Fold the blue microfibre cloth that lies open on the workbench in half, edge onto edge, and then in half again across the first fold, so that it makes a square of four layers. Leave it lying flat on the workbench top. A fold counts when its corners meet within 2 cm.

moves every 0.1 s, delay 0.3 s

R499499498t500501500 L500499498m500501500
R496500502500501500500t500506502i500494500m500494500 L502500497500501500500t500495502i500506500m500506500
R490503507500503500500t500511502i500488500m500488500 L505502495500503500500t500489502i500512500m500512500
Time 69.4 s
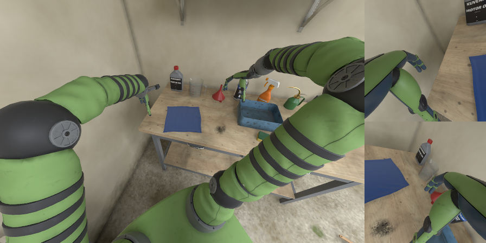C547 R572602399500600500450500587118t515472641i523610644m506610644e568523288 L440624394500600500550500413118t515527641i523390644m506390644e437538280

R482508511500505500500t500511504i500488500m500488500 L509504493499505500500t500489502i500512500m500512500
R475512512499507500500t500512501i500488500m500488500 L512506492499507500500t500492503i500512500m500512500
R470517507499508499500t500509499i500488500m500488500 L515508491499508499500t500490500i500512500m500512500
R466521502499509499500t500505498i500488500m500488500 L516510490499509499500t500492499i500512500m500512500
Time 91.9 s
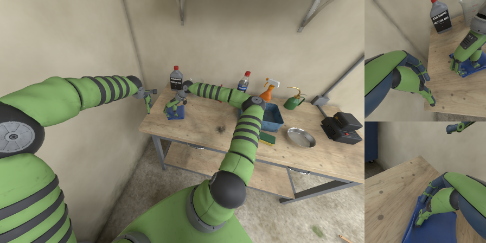C547 R480657410504600500400504497040t515513646i523568643m506569643e584595364 L445622390500600500514500401041t515487647i523431644m506431644e425535276

R525446492t500501500e516479483
R534448489m500499500
R542454487
R546461486
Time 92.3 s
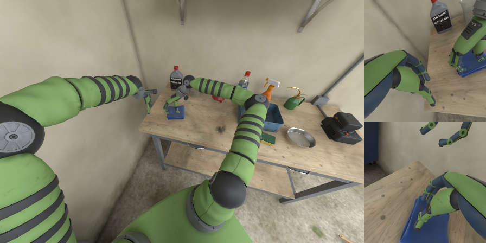C547 R483644409504600500400504497053t515507646i523574644m506574644e587588360 L445622390500600500514500401041t515487647i523431644m506431644e425535275

R544469486
R538477487
R525486491
R513493495
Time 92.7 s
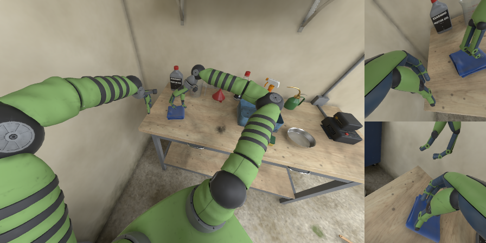C547 R495631406503600500400503497051t515508646i523574644m506574644e594583353 L445622390500600500514500401041t515487647i523431644m506431644e425535276

hold
hold
hold
hold
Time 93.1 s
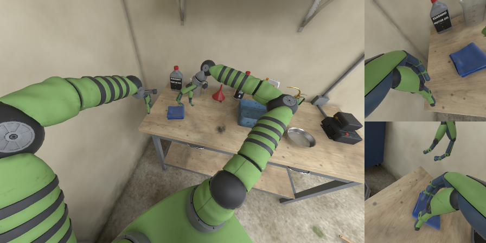C547 R505625403503600500400503497051t515508646i523574644m506574644e600581347 L445622390500600500514500401041t515487647i523431644m506431644e425535276

hold
hold
hold
hold
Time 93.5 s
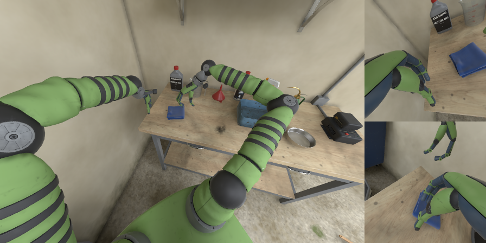C547 R506625403504600500400504497051t515508646i523574644m506574644e600581347 L445622390500600500514500401041t515487647i523431644m506431644e425535276

hold
hold
hold
hold
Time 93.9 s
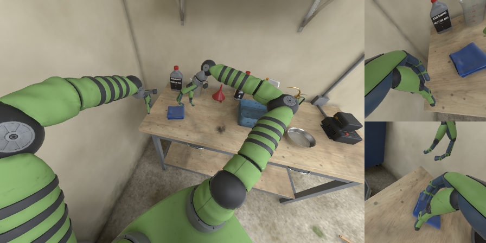C547 R506625403504600500400504497051t515508646i523574644m506574644e600581347 L445622390500600500514500401041t515487647i523431644m506431644e425535276

done
